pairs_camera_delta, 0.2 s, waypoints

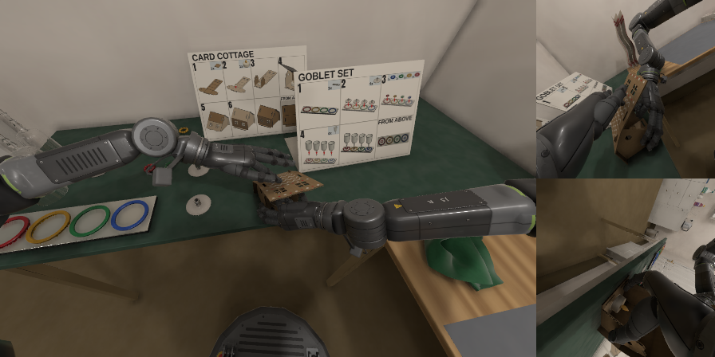R 46 68 523, -24 -39 89, -89 46 -4, 93, tips 14 -4 124, 21 87 125, 4 120 123, -12 106 122, -21 39 60. L -32 21 445, 38 66 66, -92 37 15, 13, tips 54 -101 79, 21 -107 124, 4 -151 105, -18 -144 98, -40 -122 87. Base. Head 3 40. Camera 473, -1 -64 -77

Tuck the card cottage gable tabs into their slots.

R: position x=+1 y=+4 z=+4 rotation rx=-0.2 ry=+0.9 rz=-0.5 grip=+3 thumb thumb_x=+0 thumb_y=+0 thumb_z=+0 index index_x=+5 index_y=+5 index_z=+0 middle middle_x=+0 middle_y=-1 middle_z=+1 ring ring_x=+0 ring_y=-1 ring_z=+0 little little_x=+0 little_y=+0 little_z=+0 | L: position x=+1 y=+4 z=+2 rotation rx=+2.4 ry=-1.0 rz=-0.5 grip=-2 thumb thumb_x=+0 thumb_y=+0 thumb_z=+0 index index_x=+0 index_y=+5 index_z=+2 middle middle_x=+0 middle_y=-3 middle_z=-4 ring ring_x=+0 ring_y=+0 ring_z=+0 little little_x=+0 little_y=-1 little_z=-2 | base forward=+0 left=+0 turn_left=+0.0 | head pan=-0.2 tilt=+0.0
